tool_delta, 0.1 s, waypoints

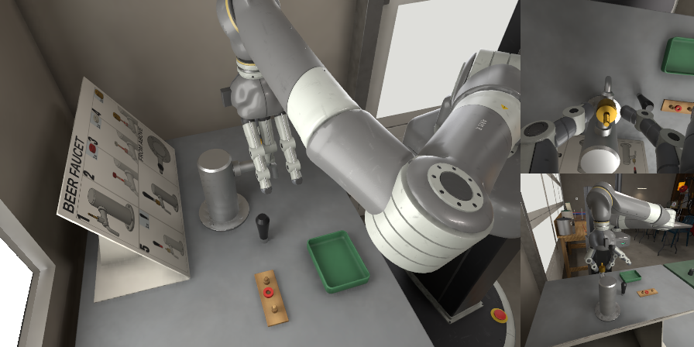R -27 501 587, 1 100 0, 31 0 -95, 37, tips 0 -31 176, 30 122 159, 0 29 178, -30 124 157. Camera 678, -4 70 71, 100 6 0

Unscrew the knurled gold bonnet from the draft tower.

R500501500500500499485t500510500i500503497m500490500r500500500
